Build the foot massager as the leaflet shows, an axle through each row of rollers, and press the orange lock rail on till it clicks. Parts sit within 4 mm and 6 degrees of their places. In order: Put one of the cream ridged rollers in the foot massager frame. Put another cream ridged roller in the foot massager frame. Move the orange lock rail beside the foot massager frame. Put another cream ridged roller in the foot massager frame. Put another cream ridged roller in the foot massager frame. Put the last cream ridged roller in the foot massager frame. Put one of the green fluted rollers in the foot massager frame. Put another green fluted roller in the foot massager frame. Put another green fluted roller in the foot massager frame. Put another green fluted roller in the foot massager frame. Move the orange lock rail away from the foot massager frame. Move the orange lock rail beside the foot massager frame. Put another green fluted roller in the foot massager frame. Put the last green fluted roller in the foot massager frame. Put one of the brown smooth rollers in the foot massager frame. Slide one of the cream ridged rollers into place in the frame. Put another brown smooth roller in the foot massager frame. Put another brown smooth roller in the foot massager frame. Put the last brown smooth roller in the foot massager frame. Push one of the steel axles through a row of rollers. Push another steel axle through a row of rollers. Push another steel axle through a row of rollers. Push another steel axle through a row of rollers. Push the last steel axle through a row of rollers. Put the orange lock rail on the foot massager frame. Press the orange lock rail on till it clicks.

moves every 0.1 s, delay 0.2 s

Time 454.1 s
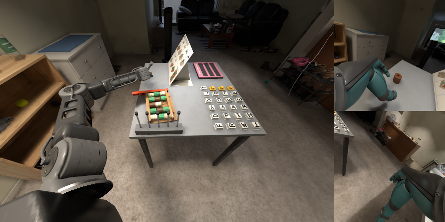C549 R601599178500600500590500544096t515488623i521606624m504606625r487607622e527540092 L467619455542565563580507440029t515484624i515423625m507457575r490460566e405581344 E563549

L492510528506496493500
L495506520504497495500
L497504510502498497500
hold
hold
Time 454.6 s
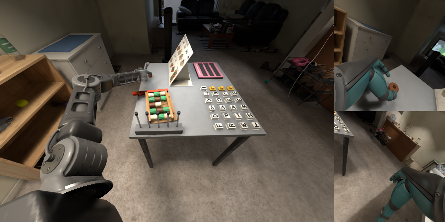C549 R601599178500600500590500544096t515488623i521606624m504606625r487607622e527540092 L462624472545552573585500447029t515484624i515423625m507457575r490460566e417575349 E563549

hold
L503506503
L506513505
L508518506
Re500500500 L506518506e519504506
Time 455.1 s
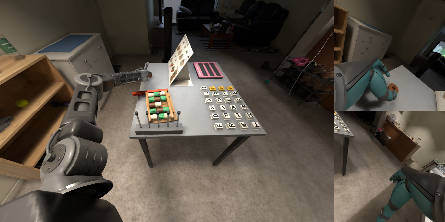C549 R600599178500600500590500544096t515488623i521606624m504606625r487607622e528540092 L462625473545551573585500448029t515484624i515423625m507457575r490460566e419574350 E563549

L505515506e516507504
L502512505e513508503
L502505503e507505501
hold
hold
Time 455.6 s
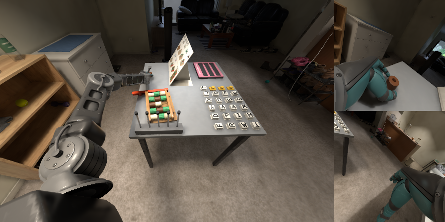C549 R600599178500600500590500544096t515488623i521606624m504606625r487607622e527540092 L465632476545551573585500447029t515484624i515423625m507457575r490460566e428575353 E563549

hold
L500500501t500499500i500501500
L501500502t501495500i501505500m500500499
Lt500500501i500501500m499500500
Lt500494500i500505500m500500499
